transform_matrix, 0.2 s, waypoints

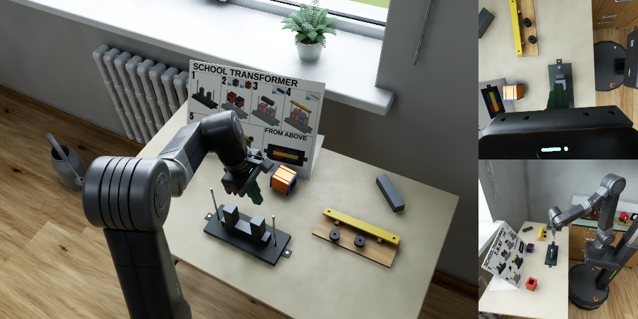R 489 92 204, 3 -29 -96, -100 -9 0, 0. Base. Camera 11 -308 1110, 47 43 -77, 58 -81 -10
matrix: 0.083 -0.996 0.029 0.489 -0.952 -0.087 -0.293 0.092 0.294 -0.003 -0.956 0.204; gripper: 0.000
base: 0.000 0.000 0.000

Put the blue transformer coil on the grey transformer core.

matrix: 0.077 -0.997 0.004 0.531 -0.996 -0.077 -0.053 0.085 0.053 0.000 -0.999 0.174; gripper: 0.053
